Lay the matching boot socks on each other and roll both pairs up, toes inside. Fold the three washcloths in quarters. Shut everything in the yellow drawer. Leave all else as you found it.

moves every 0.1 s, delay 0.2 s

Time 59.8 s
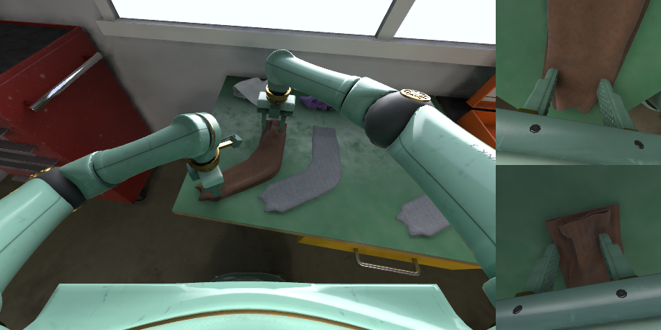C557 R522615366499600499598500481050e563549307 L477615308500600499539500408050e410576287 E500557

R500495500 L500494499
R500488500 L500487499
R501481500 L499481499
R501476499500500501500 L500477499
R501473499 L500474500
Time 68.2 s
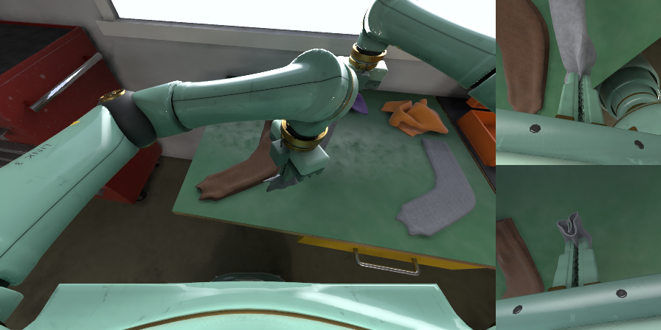C557 R568586359499600499598501481004e604535297 L522586301499600499540500408003e453548306 E500557

hold
hold
hold
hold
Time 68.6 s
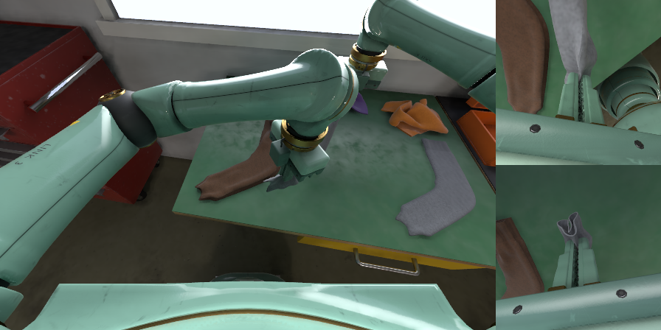C557 R568586359499600499598501481004e604535297 L522586300499600499540500408003e453548306 E500557

hold
B500499500
B499495500
B497489500
B495483500
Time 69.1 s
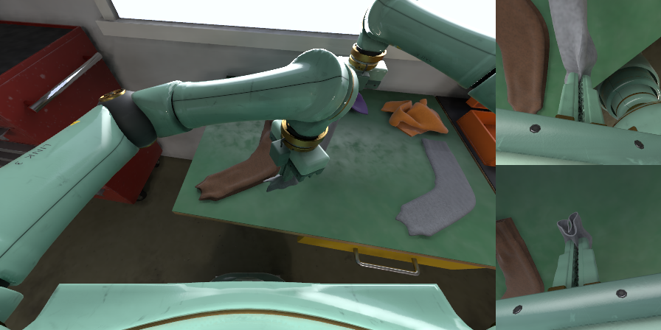C557 R568586359499600499598501481004e604535297 L522586301499600499540500408003e453548306 E500557

R501499499 B494477500
B493472500
B492467500
B490463500
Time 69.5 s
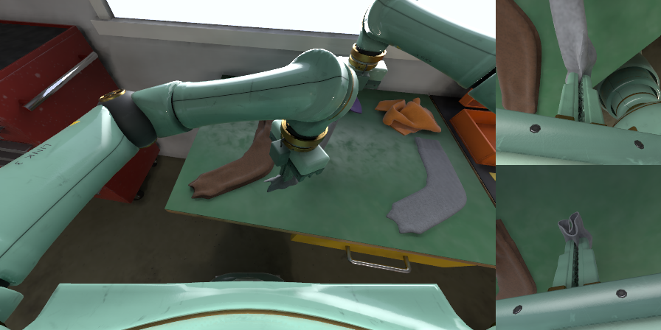C557 R568586359499600499598501481004e604535297 L522586301499600499540500408003e453548306 E500557

B489459500
B489456500
B488452500
B487450500
